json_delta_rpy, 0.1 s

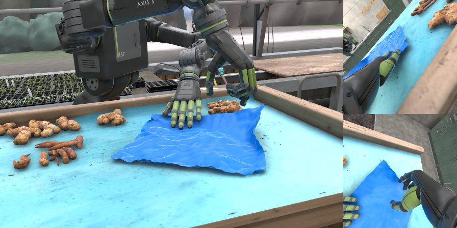R 626 -356 1012, -25 -4 -97, 94 21 -26, 48, tips 19 13 124, 22 89 127, 5 64 107, -12 56 99, -23 51 87. L 452 -233 872, 6 -14 -99, -33 93 -15, 30, tips 55 -104 74, 26 -142 98, 4 -155 100, -18 -143 99, -40 -123 85. Camera 843 -971 1181, -48 82 -31, 87 49 -5

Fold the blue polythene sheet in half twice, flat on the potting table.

{"right": {"position": {"x": 0.4, "y": -0.1, "z": -0.2}, "grip": 0.53}, "left": {"grip": 0.30}}
